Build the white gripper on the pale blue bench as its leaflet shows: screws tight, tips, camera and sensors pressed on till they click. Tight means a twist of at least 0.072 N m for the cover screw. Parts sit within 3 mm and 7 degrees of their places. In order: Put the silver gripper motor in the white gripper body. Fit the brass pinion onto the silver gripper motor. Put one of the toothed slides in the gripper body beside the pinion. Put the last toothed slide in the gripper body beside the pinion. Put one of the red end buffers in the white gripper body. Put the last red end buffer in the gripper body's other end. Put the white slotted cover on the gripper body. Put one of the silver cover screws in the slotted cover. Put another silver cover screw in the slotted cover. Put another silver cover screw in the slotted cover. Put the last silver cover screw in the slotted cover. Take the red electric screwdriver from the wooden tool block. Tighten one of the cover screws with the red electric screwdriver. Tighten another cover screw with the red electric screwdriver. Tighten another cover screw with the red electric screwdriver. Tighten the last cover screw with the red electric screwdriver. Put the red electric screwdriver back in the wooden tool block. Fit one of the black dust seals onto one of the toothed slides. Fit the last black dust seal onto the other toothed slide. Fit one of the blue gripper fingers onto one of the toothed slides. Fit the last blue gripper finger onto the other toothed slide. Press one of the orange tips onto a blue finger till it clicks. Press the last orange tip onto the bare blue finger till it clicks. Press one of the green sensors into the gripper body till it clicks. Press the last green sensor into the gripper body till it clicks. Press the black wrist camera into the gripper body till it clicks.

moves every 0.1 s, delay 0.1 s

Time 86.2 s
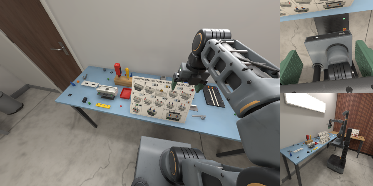C550 R555579322500600500599500485094e550537238

hold
R500498500
R500492500e500492500
R500484500e500483500
R500477500e500477500
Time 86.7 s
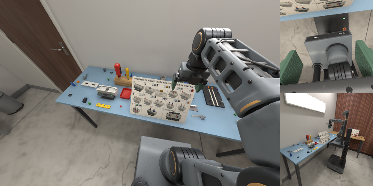C550 R555579322500600500599500485094e550538238

R500473500e500477500
R500472500e500477501
R500476500e500478500
R500479500e500478500
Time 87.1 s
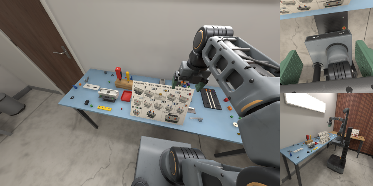C550 R555577322500600500599500485094e550538238

R500480500e500478500
R500478500e500478500
R500478500e500478500
R500479500e500478500
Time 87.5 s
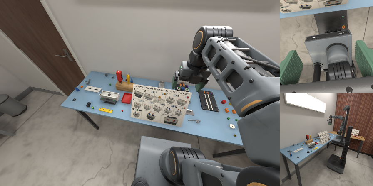C550 R555578322500600500599500485094e550538238

R500483500e500478500
R500490500e500484500
hold
hold
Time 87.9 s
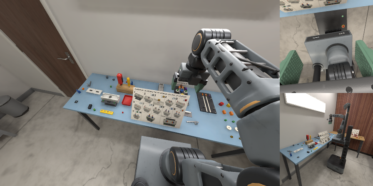C550 R555580322500600500599500485094e550538238

hold
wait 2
B500500502
B500500507
B500500515
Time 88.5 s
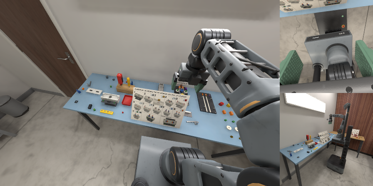C550 R555579322500600500599500485094e550537238

B500500524
B500500532
B500500539
B500500546
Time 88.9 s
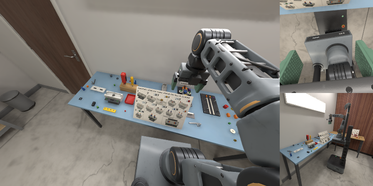C550 R555579322500600500599500485094e550537238

B500500552
B500500559
B500500565
R499500500 B500500570
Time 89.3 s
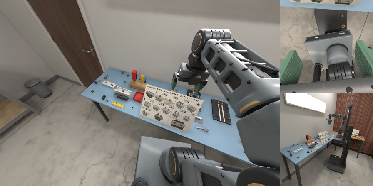C550 R555579322500600500599500485094e550537238

B500500574
B500500579
B500500582
B500500584
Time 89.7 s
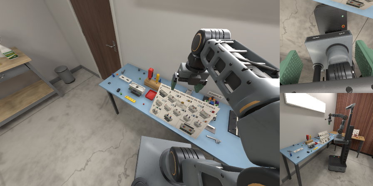C550 R555579322500600500599500485094e550537238

B500500587
B500500588
B500500589
B500500588
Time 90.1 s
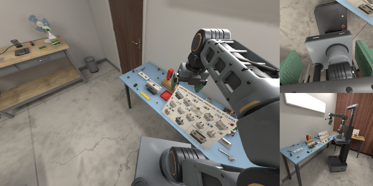C550 R555579322500600500599500485094e550537238

B500500587
B500500585
B500500582
B500500579
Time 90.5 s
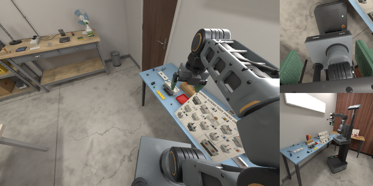C550 R555579322500600500599500485094e550537238

B500500574
B500500569
B500500564
B500500558
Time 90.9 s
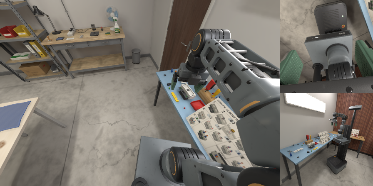C550 R555579322500600500599500485094e550537238

B500500552
B500500544
R501499500 B500500538
B500500530
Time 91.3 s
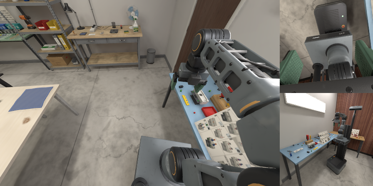C550 R555579322500600500599500485094e550537238

B500500522
B500500514
hold
R501500500 B503500501
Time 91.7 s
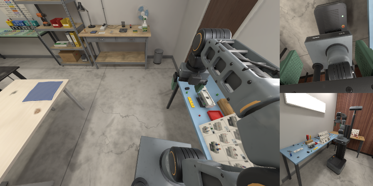C550 R555579322500600500599500485094e550537238

B508500498
B515500498
B522500497
B529500496
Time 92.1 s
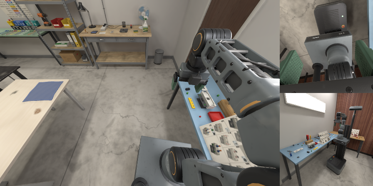C550 R555579322500600500599500485094e550537238

B535500495
B541500494
B547500494
B552500493
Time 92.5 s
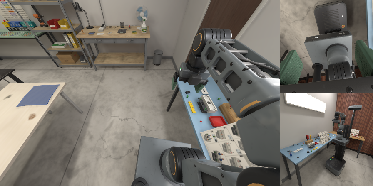C550 R555579322500600500599500485094e550537238

B556499493
B561499492
B565499493
B569499493
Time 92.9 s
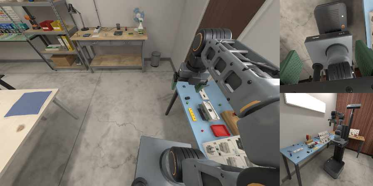C550 R555579322500600500599500485094e550537238

B572499492
B574499492
B575499492
B576499492
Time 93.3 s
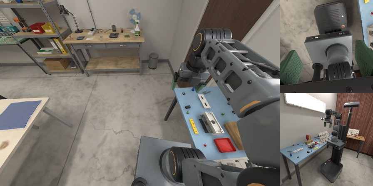C550 R555579322500600500599500485094e550537238

B577500492
B576500492
B576499490
B573499489
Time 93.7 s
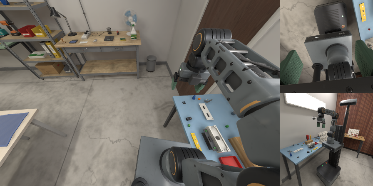C550 R555579322500600500599500485094e550537238

R500500500 B572499492
B569500493
B567500493
B563500492
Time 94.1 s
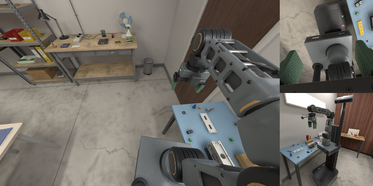C550 R555579322500600500599500485094e550537238

B558499492
B553499493
B548500495
B543500497
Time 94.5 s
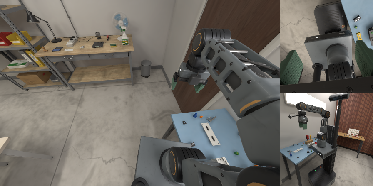C550 R555579322500600500599500485094e550537238

B536500496
R500500499 B530500495
B524500497
B517500498
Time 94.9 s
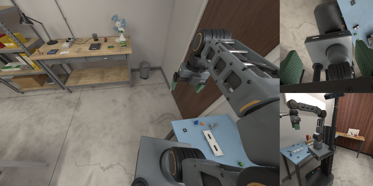C550 R555579322500600500599500485094e550537238

B510500499
hold
hold
hold
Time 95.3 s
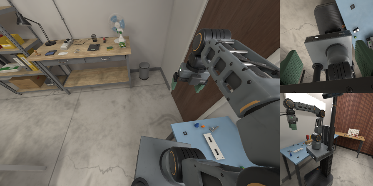C550 R555579322500600500599500485094e550537238

hold
R511502501500503500460
R524505502501506500460
R537516503502508500460
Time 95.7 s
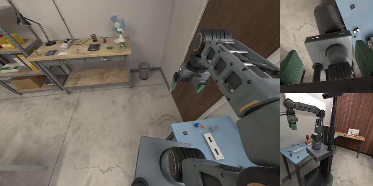C550 R556579322500600500599500484094e549537238

R545526502502510499500
R549532499501511499460
R550534496501511499460
R549533494502511498460
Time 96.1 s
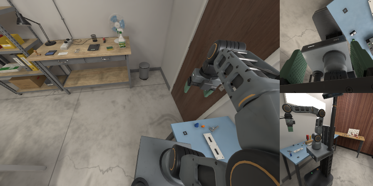C550 R574589323500600502596501471074e547537242

R549533491502511498463
R548532487502511498500
R547533484501511499500
R546533482501512498500
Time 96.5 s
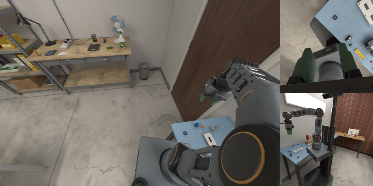C550 R594602320502600505590501456038e547536248

R546534481502512498500
R543535478502512498500
R540537476501512498500
R538538476501513498500
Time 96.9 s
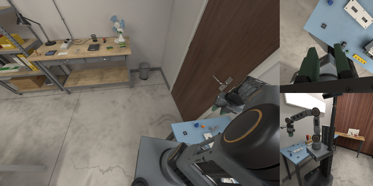C550 R612616312504600507581501441028e552536256

R538538477501513498500
R540538479501513498500
R542537481501512497500
R545536484501512497500
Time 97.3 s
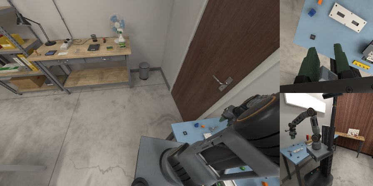C550 R628632303507600507569501428028e564537262

R546535486501512498500
R547535487501512498500
R546535487501512497500
R546536486501512497500
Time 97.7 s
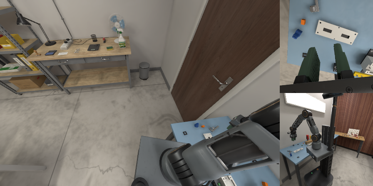C550 R647647297510599507556500417028e582543267

R546536486501512498500
R547536486501512498500
R547536487500512497500
R547535487500512497500
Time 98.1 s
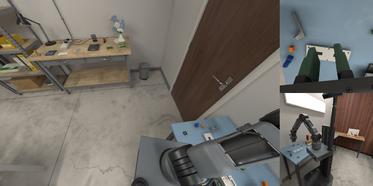C550 R666661291514599507541501409028e600555269

R546535487500512497500
R546534486501512497500
R544534487501512498500
R535530490500509498500
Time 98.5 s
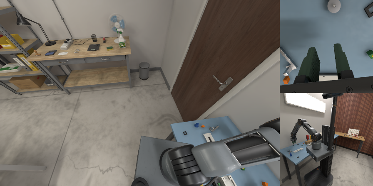C550 R685676286518598504524500403028e614571269

R524525493500506498500
R512514497
R504505499500501499500
R501500501
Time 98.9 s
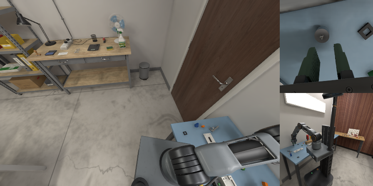C550 R696686282520598503515500401028e622584268

hold
R501501501
R507505503
R513510505
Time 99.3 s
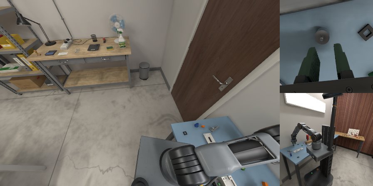C550 R697686282520598503515500401028e622584268

R515513506
R513512504
R508506502
hold
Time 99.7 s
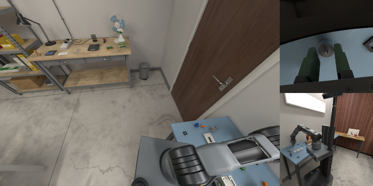C550 R702691284520598503515500401028e624592269

hold
R500500500500500500472
hold
hold
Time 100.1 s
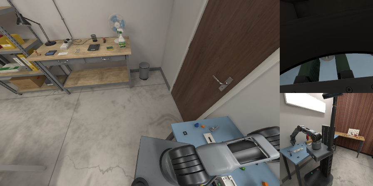C550 R703691285520598503515500401028e625594269

hold
hold
hold
hold
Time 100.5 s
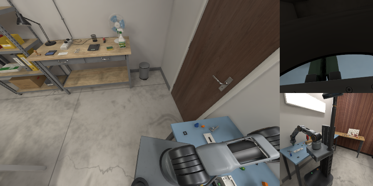C550 R703691285520598503515500401005e625594269

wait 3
R499486500
R498471499
R491462492
R481464483
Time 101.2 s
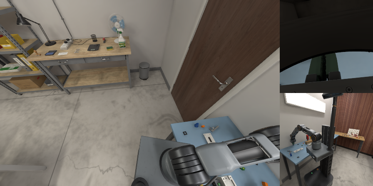C550 R703685284521598503515500401005e623589269

R471473474
R463482468
R458489464
R458490464
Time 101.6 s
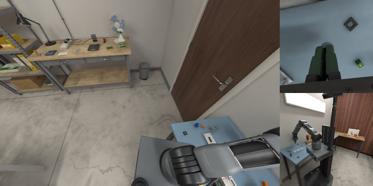C550 R692674275521598503515500401005e616572264

R457490465
R457490466
R458490466
R458490466
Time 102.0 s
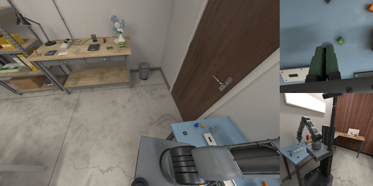C550 R674670260521598503515500401005e606559256

R458489466
R459489465
R459489464
R459490465
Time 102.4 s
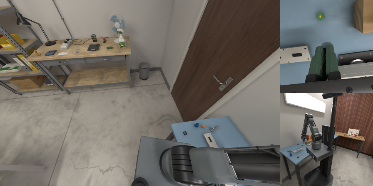C550 R657665246521598503515500401005e595550249

R459490466
R459490466
R461491467
R465494470
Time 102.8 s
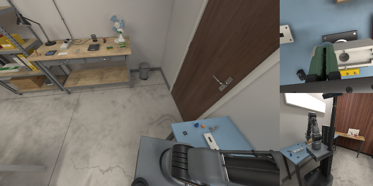C550 R640661231521598503515500401005e583543244

R478506481
R491517492
R499516498
hold
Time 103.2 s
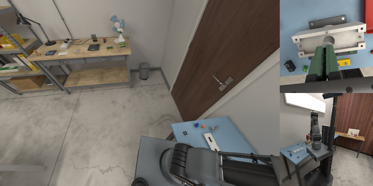C550 R631663223520598503515500401005e580542241

hold
hold
hold
hold
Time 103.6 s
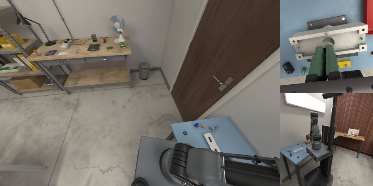C550 R631665223520598503515500401005e581543240

hold
R501500501
hold
hold
hold
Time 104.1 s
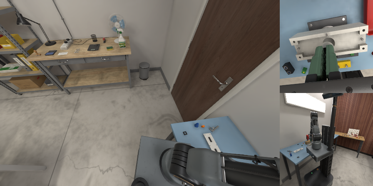C550 R631665223520598503515500401005e581543240

R499505499
R499511498500500501500
R499513498
R500510499
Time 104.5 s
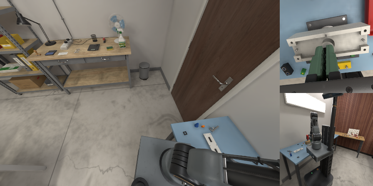C550 R631668223519598503515500401005e583544239

R499506500
hold
R500500500
hold
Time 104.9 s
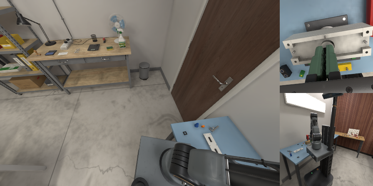C550 R630670223519598503515500401005e586546238

R500500500
R500504499
R500507499
R501506499
hold
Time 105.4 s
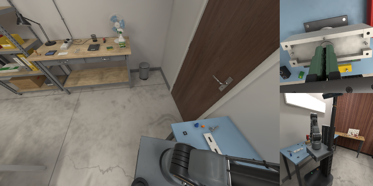C550 R630672222519598503515500401005e587547237

hold
hold
R500505500
R499511500
R499514500
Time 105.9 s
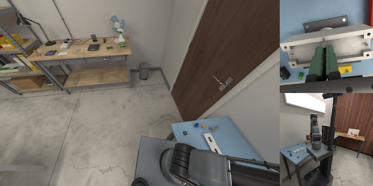C550 R631673222519598503515500401005e588547236

R499513500
R500508500
hold
hold
